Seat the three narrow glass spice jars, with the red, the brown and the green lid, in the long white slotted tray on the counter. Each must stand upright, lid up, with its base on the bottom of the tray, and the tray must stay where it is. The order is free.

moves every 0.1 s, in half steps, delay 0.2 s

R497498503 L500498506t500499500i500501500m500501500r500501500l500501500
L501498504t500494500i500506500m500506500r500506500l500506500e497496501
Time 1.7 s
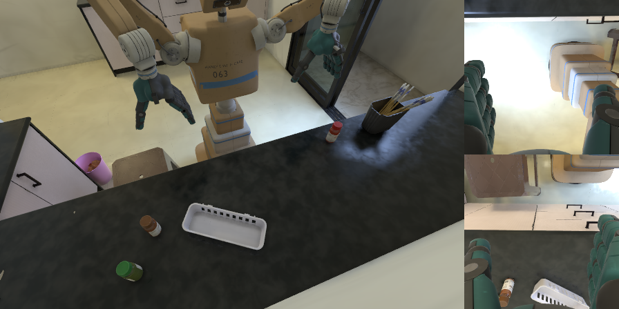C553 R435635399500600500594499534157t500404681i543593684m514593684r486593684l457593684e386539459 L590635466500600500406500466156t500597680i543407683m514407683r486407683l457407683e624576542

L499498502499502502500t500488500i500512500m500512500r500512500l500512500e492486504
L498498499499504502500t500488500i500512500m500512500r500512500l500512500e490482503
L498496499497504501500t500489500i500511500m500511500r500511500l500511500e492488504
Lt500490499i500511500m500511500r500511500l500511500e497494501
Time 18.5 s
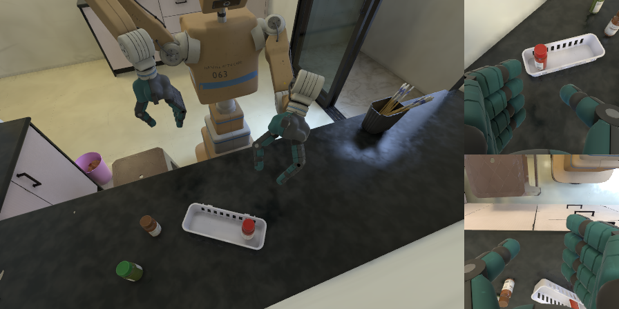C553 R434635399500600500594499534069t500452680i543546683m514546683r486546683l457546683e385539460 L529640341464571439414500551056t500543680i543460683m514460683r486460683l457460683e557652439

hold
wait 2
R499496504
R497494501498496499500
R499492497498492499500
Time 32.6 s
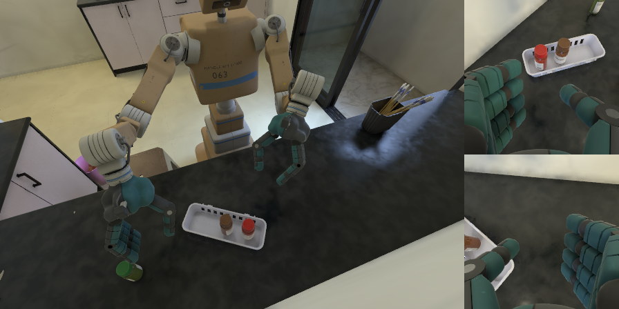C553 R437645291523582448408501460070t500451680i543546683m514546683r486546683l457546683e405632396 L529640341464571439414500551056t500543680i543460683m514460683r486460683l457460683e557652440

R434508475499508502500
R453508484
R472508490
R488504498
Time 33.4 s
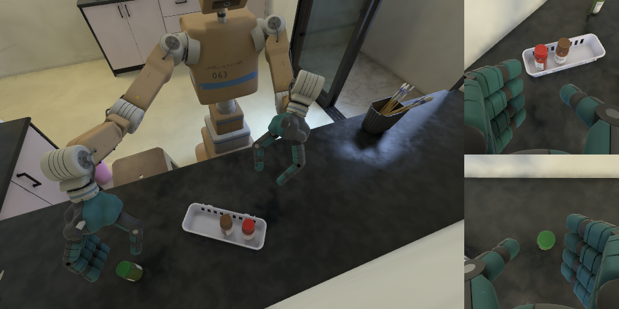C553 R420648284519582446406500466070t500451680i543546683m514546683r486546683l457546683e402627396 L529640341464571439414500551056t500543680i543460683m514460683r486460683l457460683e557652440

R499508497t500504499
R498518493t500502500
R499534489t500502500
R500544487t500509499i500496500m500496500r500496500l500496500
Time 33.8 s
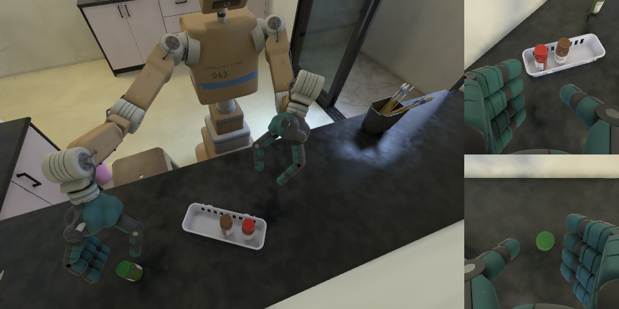C553 R420650282519582446406500466066t500453680i543545683m514545683r486545683l457545683e403627395 L529640341464571439414500551056t500543680i543460683m514460683r486460683l457460683e557652440

R501548490t500502500i500498500m500498500r500498500l500498500
R502546494t500507500i500493500m500493500r500493500l500493500
R504536499t500510500i500489500m500489500r500489500l500489500
R504522501t500511500i500488500m500488500r500488500l500488500
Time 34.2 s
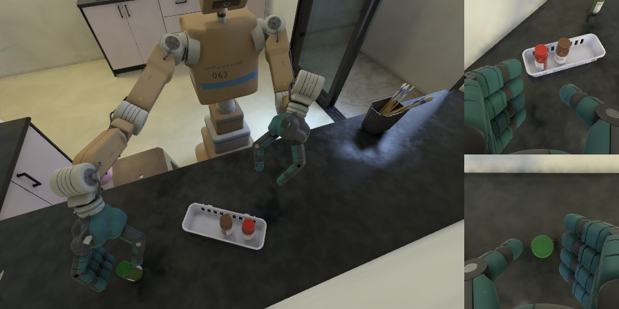C553 R419662278520582446406500466060t500457680i543542683m514542683r486542683l457542683e406630395 L529640341464571439414500551056t500543680i543460683m514460683r486460683l457460683e557652440

R501508504499502502500t500512500i500488500m500488500r500488500l500488500
Rt500511500i500488500m500488500r500488500l500488500
Rt500504500i500498500m500498500r500498500l500498500
Rt500503499
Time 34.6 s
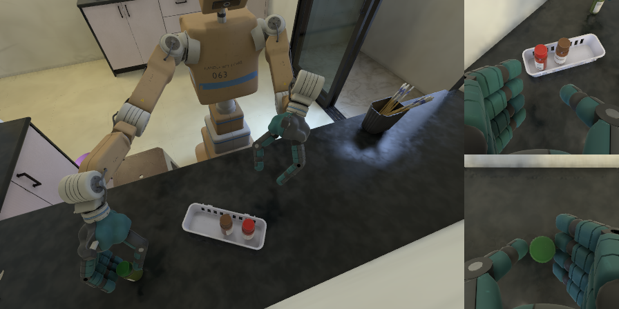C553 R420665278519582446406500467035t500467680i543528684m514528684r486528684l457528684e407631395 L529640341464571439414500551056t500543680i543460683m514460683r486460683l457460683e557652440

Rt500508498i500497499m500497499r500498499l500497499
Rr500496499
Rt500508498r500495499
Rt500508498i500496499m500496499r500495499l500496499
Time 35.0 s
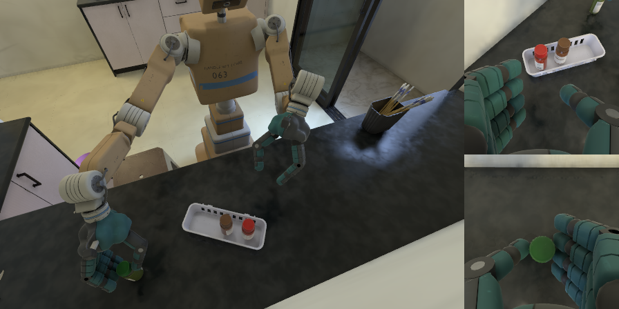C553 R420665278518582446406500467033t500469680i543528684m514528684r486528684l457528684e407631395 L529640341464571439414500551056t500543680i543460683m514460683r486460683l457460683e557652440

Rt500509498i500496499m500496499l500496499
Ri500495499m500495499l500495499
Rt500510498r500495499
Rt500510497r500494499
R502492507t500511497
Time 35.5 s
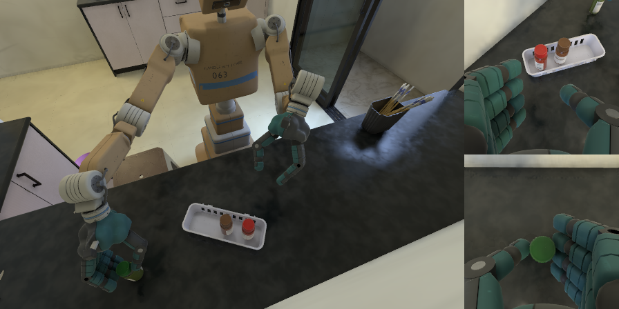C553 R420665278518582446406499467032t500470680i543527684m514527684r486527684l457527684e407631395 L529640341464571439414500551056t500543680i543460683m514460683r486460683l457460683e557652440

R502482505
R502466505t500512496i500494498m500494498r500494498l500494498
R505442510t500513496i500494498m500494498r500493498l500494498
R511426517498498499500
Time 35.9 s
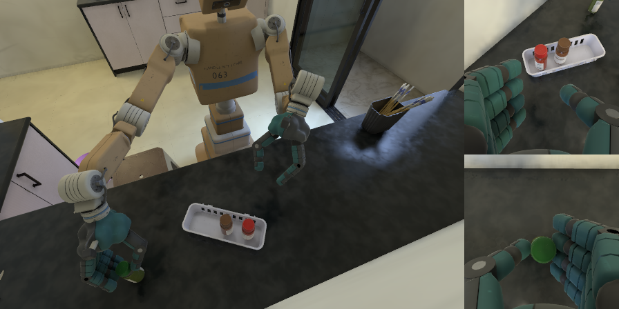C553 R420662277519582446406500467030t500471680i543527684m514527684r486527684l457527684e407630395 L529640341464571439414500551056t500543680i543460683m514460683r486460683l457460683e557652440

R531422527498494499500
R551436543500490500500t500514496i500493498m500493498r500493498l500493498
R568458555500486500500t500515495r500492498
R577478560501484498500
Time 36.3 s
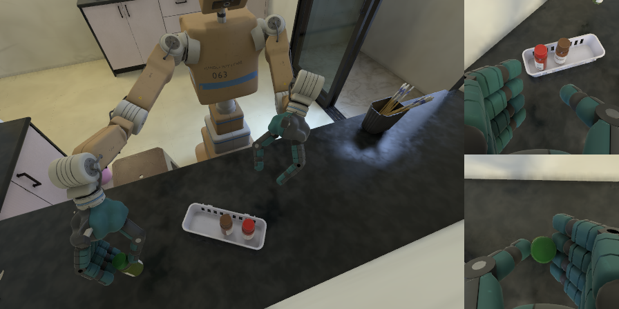C553 R426648283521582446407499463030t500471680i543526683m514526683r486526683l457526683e406628395 L529640341464571439414500551056t500543680i543460683m514460683r486460683l457460683e557652440

R580490563501482498500t500516495i500492498m500492498l500492498
R580494563503480499500
R580496563503480499500t500517494m500491497r500491497
R580496561501480498500
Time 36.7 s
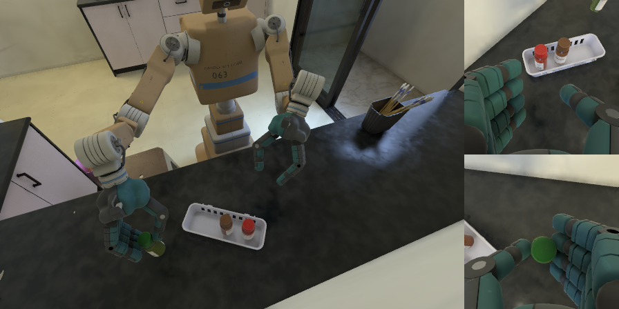C553 R443646296527582449412499452029t500471679i543526683m514526683r486526683l457526683e404636397 L529640341464571439414500551056t500543680i543460683m514460683r486460683l457460683e557652440

R582498562501482498500t500519493i500491497l500491497
R578498561503482499500
R573502557503486499500t500520493m500490497r500490497
R562508549503490499500
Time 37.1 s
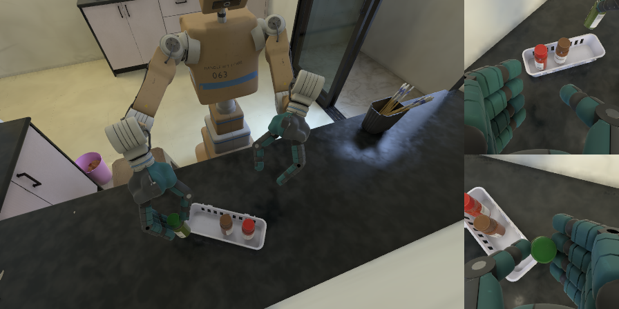C553 R460646309534582453420499441029t500472679i543526683m514526683r486526683l457526683e408643399 L529640341464571439414500551056t500543680i543460683m514460683r486460683l457460683e557652440

R546510537
R529508525t500522492i500490497m500489497r500489497l500490497
R514504515500498500500
R504500508500498500500
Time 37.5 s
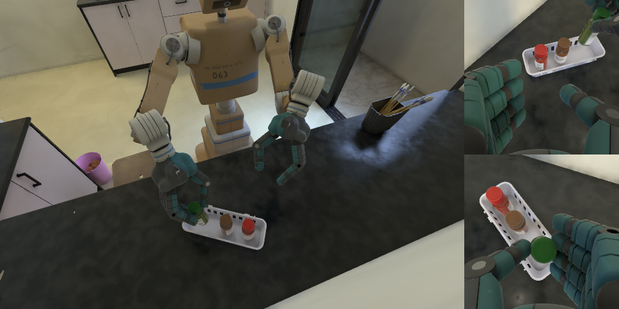C553 R471649317536582455422499437029t500472679i543526683m514526683r486526683l457526683e413648400 L529640341464571439414500551056t500543680i543460683m514460683r486460683l457460683e557652439

R501496503t500524491i500489496r500488496l500489496
hold
R501496503t500525490m500488496
R498504506
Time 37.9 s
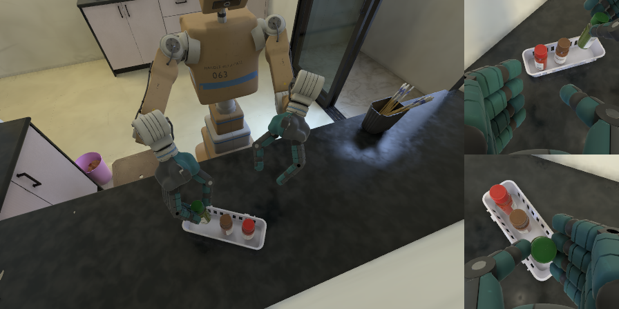C553 R471649317536582455423500437028t500472679i543526683m514526683r486526683l457526683e413649400 L529640341464571439414500551056t500543680i543460683m514460683r486460683l457460683e557652439

R496514505
R494524504
R494532504501500498500
R496538505
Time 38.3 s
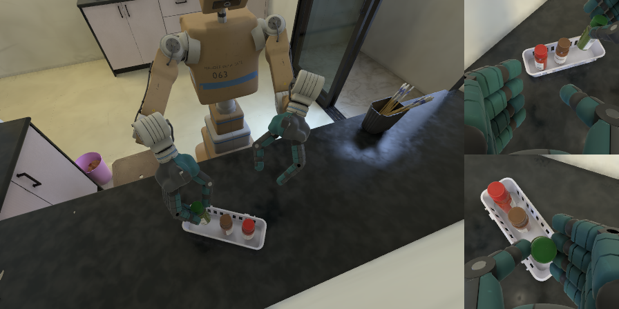C553 R470653318536582455423500437028t500472679i543526683m514526683r486526683l457526683e412651401 L529640341464571439414500551056t500543680i543460683m514460683r486460683l457460683e557652440

R499538504
R501532504
R501524504
R501514504
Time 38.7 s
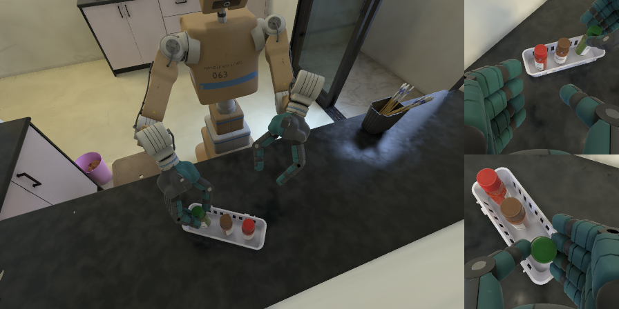C553 R470662318537582456423501437028t500472679i543526683m514526683r486526683l457526683e410656405 L529640341464571439414500551056t500543680i543460683m514460683r486460683l457460683e557652440

R501508503
hold
hold
Rt500519493i500491497m500491497r500490497l500491497
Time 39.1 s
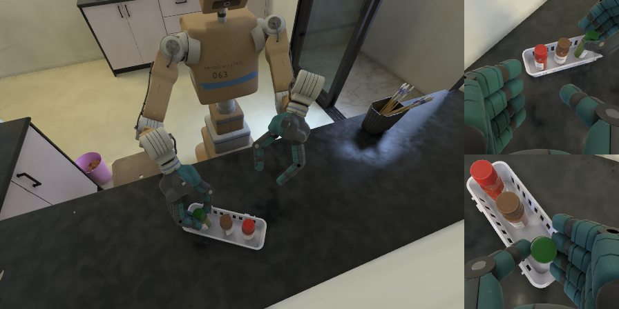C553 R470665318537582456423500437028t500472679i543526683m514526683r486526683l457526683e410658406 L529639341464571439414500551056t500543680i543460683m514460683r486460683l457460683e557652440

R501496503t500506498i500497499m500497499r500497499l500497499
Rt500499500i500501500m500501500r500501500l500501500
Rt500499500i500501500m500501500r500501500l500501500
Rt500499500i500502500m500502500r500502500l500502500
Rt500498500i500502500m500502500r500502500l500502500
